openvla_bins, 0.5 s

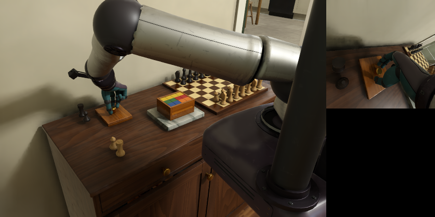R -190 -3 995, 0 86 51, 17 -50 85, 36, tips 15 22 124, 24 72 125, 7 72 126, -10 40 66, -22 39 59. Base. Camera 537, -1 -86 -51

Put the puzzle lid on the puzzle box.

128 130 130 128 128 128 88 128 130 128 128 126 128 127 126 128 128 128 128 128 128 128 128 128 128
